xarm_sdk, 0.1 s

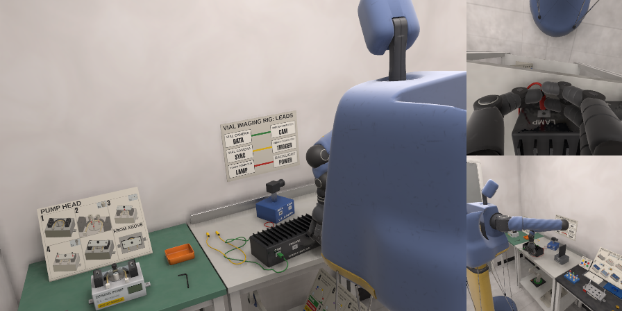R 493 -195 43, 4 0 -100, 16 99 1, 0, tips 0 -15 159, 15 5 162, -15 11 161. Base. Camera -505 833 860, 81 -52 -29, -56 -82 -11
arm.set_servo_cartesian([492.9, -195.4, 43.4, 179.6, 2.5, 170.5])
arm.set_gripper_position(2)
arm.move_thumb(0.0, -15.0, 159.4)
arm.move_index(15.2, 4.7, 161.6)
arm.move_middle(-15.2, 11.0, 160.9)
base.move(0.0, 0.0, 0.0)

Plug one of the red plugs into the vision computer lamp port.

arm.set_servo_cartesian([502.3, -195.4, 43.7, 179.6, 2.5, 170.5])
arm.set_gripper_position(0)
arm.move_thumb(0.0, -6.6, 154.2)
arm.move_index(15.2, -2.9, 156.8)
arm.move_middle(-15.2, 3.9, 156.9)
base.move(-0.1, 0.0, 0.0)
